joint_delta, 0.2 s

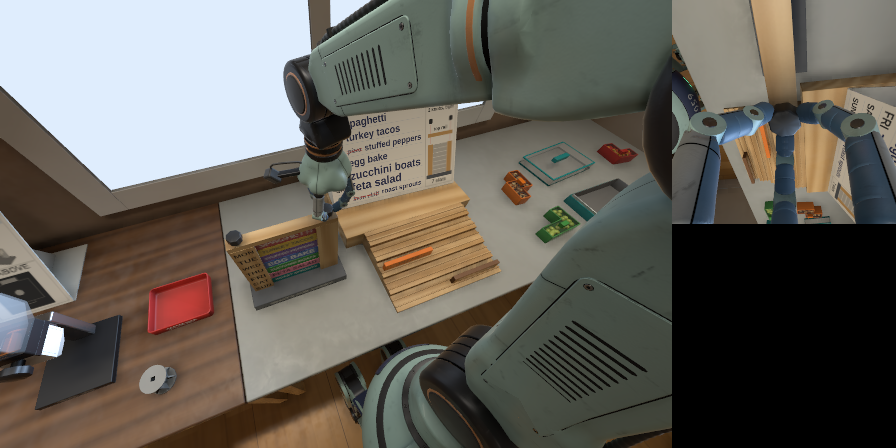R joints -9 -5 117 -2 59 51, 346 52 277, 1 0 -100, 75 -66 1, 22, tips 0 -19 147, 17 11 147, -15 10 146. Torso joints 255. Base. Camera 39 178 692, 52 -25 -82, -43 -90 0

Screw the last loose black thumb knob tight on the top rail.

R493500500497501768485t500518491i482484488m518486488
